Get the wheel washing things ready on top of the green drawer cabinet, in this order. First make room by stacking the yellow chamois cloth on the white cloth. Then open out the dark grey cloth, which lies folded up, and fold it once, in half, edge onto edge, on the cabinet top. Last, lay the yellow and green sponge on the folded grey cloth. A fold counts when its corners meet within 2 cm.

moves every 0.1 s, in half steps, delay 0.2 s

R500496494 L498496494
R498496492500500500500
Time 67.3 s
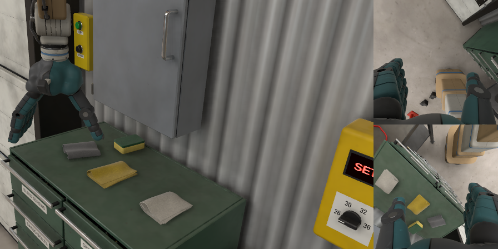C524 R429602461500600500400500496157t500404681i543593684m514593684r486593684l457593684e439476403 L260662525500600500600500504156t500597680i543407683m514407683r486407683l457407683e257590441

R496496494502500502500
R490496498504498506500
R484498502508498510500 L500496496
R480498508512498514500
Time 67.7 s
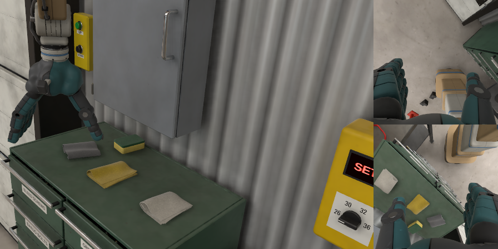C524 R428602461498600501400499496157t500404681i543593684m514593684r486593684l457593684e440476403 L260662525500600500600500504156t500597680i543407683m514407683r486407683l457407683e257590441

R474498512514496518500
R470496516518496520500
R466494520522496522500
R462488524526496526500
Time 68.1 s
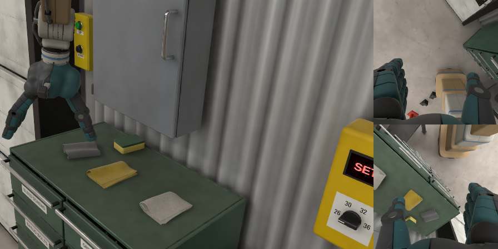C524 R423603465487599510401488493157t500404681i543593684m514593684r486593684l457593684e444479400 L260662525500600500600500504156t500597680i543407683m514407683r486407683l457407683e257590441

R462484528528496528500
R464478532532498528500
R466472538536500528500
R470464540540502526500
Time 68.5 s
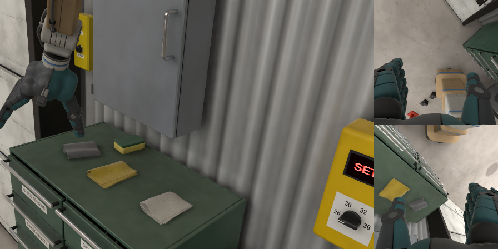C524 R414601475466589530406469485157t500404681i543593684m514593684r486593684l457593684e455488393 L260662525500600500600500504156t500597680i543407683m514407683r486407683l457407683e257590441

R478458540542506526500
R484452540544510524500
R496450538544514522500e546580458
R504448538544516520500e544588456
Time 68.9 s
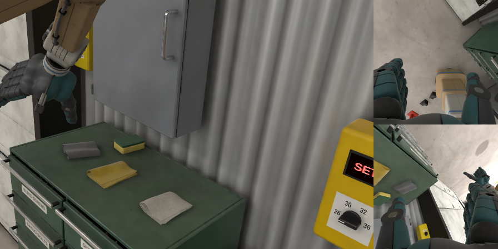C524 R408594487453569556412458478157t500404681i543593684m514593684r486593684l457593684e465501386 L260662525500600500600500504156t500597680i543407683m514407683r486407683l457407683e257590441

R516448536542522518500e540598456
R526452530540526516500
R534458522536528512500
R542466516532530510500
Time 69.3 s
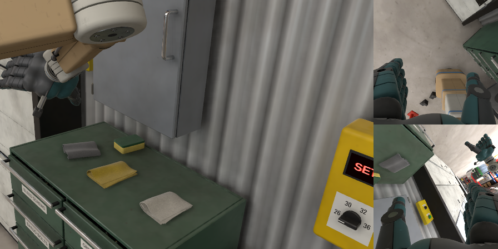C524 R410585496455545577414454477157t500404681i543593684m514593684r486593684l457593684e471514379 L260662525500600500600500504156t500597680i543407683m514407683r486407683l457407683e257590441

R546476510526534508500
R550488504518534508500
R548500498512534506500
R544512494508532504500
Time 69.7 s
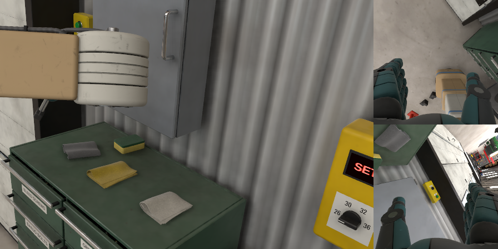C524 R419580502473525593413451488157t500404681i543593684m514593684r486593684l457593684e476536371 L260662525500600500600500504156t500597680i543407683m514407683r486407683l457407683e257590441

R538522488502530504500
R532532484496530504500
R532546478488530504500
R538566470478530500500
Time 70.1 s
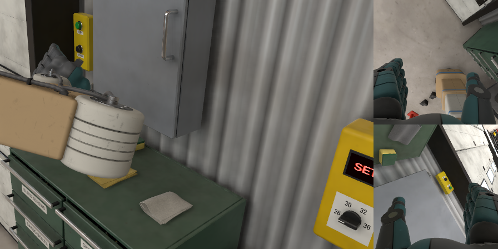C524 R429585502495521598414449506157t500404681i543593684m514593684r486593684l457593684e474558366 L260662525500600500600500504156t500597680i543407683m514407683r486407683l457407683e257590441

R542578462470528496500
R538582456466524496500
R528580452466520496500
R516574450466516498500
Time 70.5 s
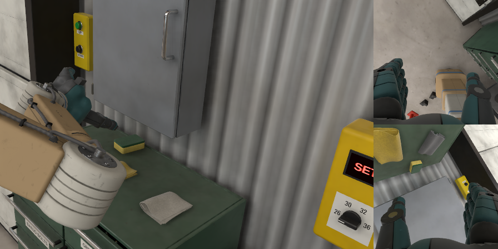C524 R437601495516537592418453533157t500404681i543593684m514593684r486593684l457593684e468576362 L260662525500600500600500504156t500597680i543407683m514407683r486407683l457407683e257590441

R506566450466512500500
R500558452468508500500
R498548456472506500500
R496538462478504500500 L498496496
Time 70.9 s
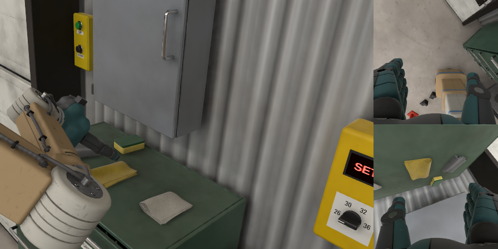C524 R441619484526560576422467553157t500404681i543593684m514593684r486593684l457593684e461587360 L260662525500600500600500504156t500597680i543407683m514407683r486407683l457407683e257590441

R494528470482502500500
R494520478486500500500
R494510486492500502500
R498502492
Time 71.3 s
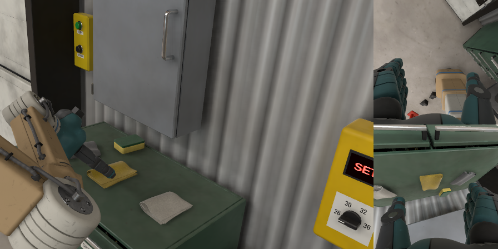C524 R440627477527569567422475558157t500404681i543593684m514593684r486593684l457593684e458591359 L260662525500600500600500504156t500597680i543407683m514407683r486407683l457407683e257590441

R500496496498500500500
hold
hold
hold
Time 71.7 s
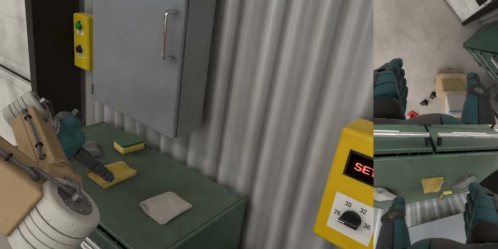C524 R440628476527571565423476559157t500404681i543593684m514593684r486593684l457593684e458591359 L260662525500600500600500504156t500597680i543407683m514407683r486407683l457407683e257590441

R498496496
hold
R496492494
R496492494
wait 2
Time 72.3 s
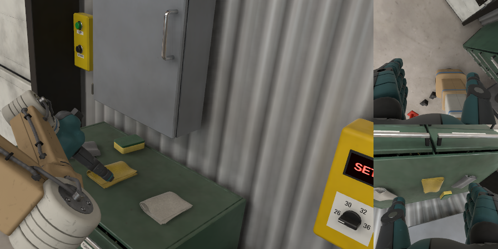C524 R440627476527571565423476559157t500404681i543593684m514593684r486593684l457593684e459591359 L260662525500600500600500504156t500597680i543407683m514407683r486407683l457407683e257590441

R506504516488502504500t500501500i500499500m500499500r500499500l500499500
R514514534474502510500t500506500i500494500m500494500r500494500l500494500
R518516544468500512500t500512500i500488500m500488500r500488500l500488500
R520516544468500512500i500489500m500489500r500489500l500489500
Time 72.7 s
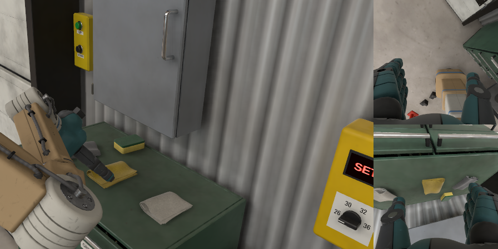C524 R440629478526575561424478560157t500405681i543592684m514592684r486592684l457592684e459591362 L260662524500600500600500504156t500597680i543407683m514407683r486407683l457407683e257590441

R518514540468502512500t500510499i500489500m500489500r500489500l500489500
R518512538468502514500t500509499i500489500m500489500r500489500l500489500
R518512540470500512500t500510499i500489499m500489499r500489499l500489499
R518514542470500512500t500510499i500490499m500490499r500490499l500490499
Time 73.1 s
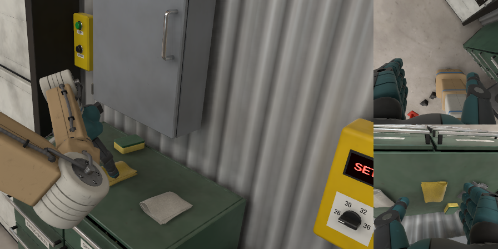C524 R445634488519590539426487565137t500417681i543579684m514579684r486579684l457579684e458592382 L261662525500600500600500504156t500597680i543407683m514407683r486407683l457407683e257590441

R518514542470502512500t500511500i500489500m500489500r500489500l500489500
R518514542470502512500t500511500i500488500m500488500r500488500l500488500
R518518540470502510500t500512500i500487500m500487500r500487500l500487500
R516520536472502508500t500512500i500488500m500488500r500488500l500488500
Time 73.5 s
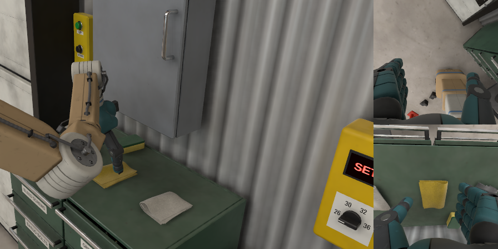C524 R449638497509598517427495568113t500427680i543566683m514566683r486566683l457566683e451593402 L260662525500600500600500504156t500597680i543407683m514407683r486407683l457407683e257590441

R508524524482500506500t500511500i500488500m500488500r500488500l500488500
R504530514490500502500t500512500i500488500m500488500r500488500l500488500
R504536504t500512500i500488500m500488500r500488500l500488500
R502536500t500512500i500495500m500495500r500495500l500495500
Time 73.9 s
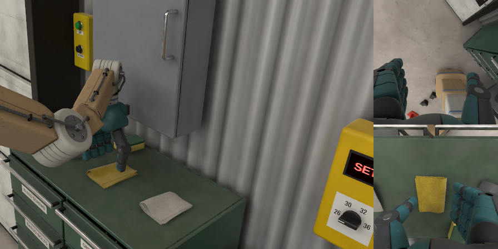C524 R452645505501600497427503568084t500441681i543549684m514549684r486549684l457549684e439589424 L260662525500600500600500504156t500597680i543407683m514407683r486407683l457407683e257591441

R500524496t500512500i500495500m500495500r500495500l500495500
Rt500502500i500498500m500498500r500498500l500498500
R500494498t500509498i500494499m500494499r500494499l500494499
Rt500504500i500498500m500498500r500498500l500498500
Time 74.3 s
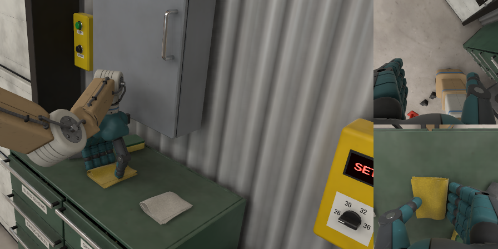C524 R452651505502600497427504568067t500451681i543543684m514543684r486543684l457543684e437590424 L260662525500600500600500504156t500597680i543407683m514407683r486407683l457407683e257591441

Rt500507499i500497500m500497500r500497500l500497500
Rt500515497i500494499m500494499r500494499l500494499
Rt500503500i500499500m500499500r500499500l500499500
Rt500499501i500502500m500502500r500502500l500502500
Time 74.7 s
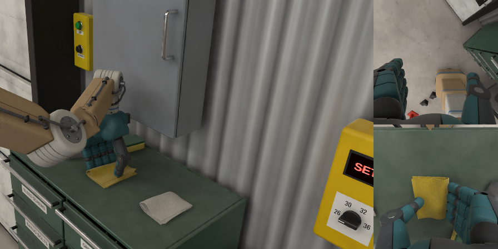C524 R452651505502600497427503568055t500458680i543539683m514539683r486539683l457539683e438590424 L260662525500600500600500504156t500597680i543407683m514407683r486407683l457407683e257590441

R498496496
R498500496
R498502496
R498502496
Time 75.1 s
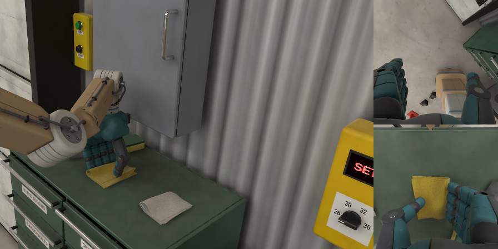C524 R453651505502600498427503568056t500458680i543540683m514540683r486540683l457540683e438590424 L260662525500600500600500504156t500597680i543407683m514407683r486407683l457407683e257590441

R498502496t500498500
R498504496
R498502496
Rt500498500
